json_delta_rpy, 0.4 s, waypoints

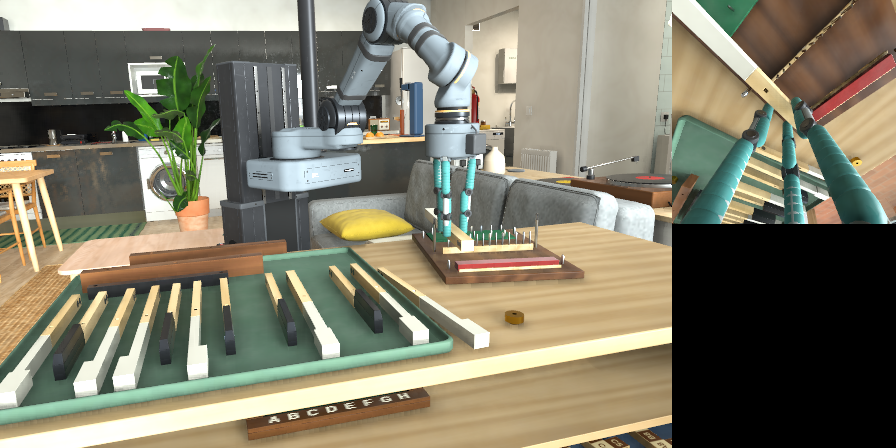R 613 -84 83, 0 0 -100, 68 73 0, 34. Base. Camera 1138 -908 303, -70 68 -21, 70 71 -4

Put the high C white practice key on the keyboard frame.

{"arm": {"position": {"x": -0.1, "y": 0.0, "z": -4.4}, "grip": 0.20}, "base": {"forward": 0.0, "left": -0.1, "turn_left": 0.0}}
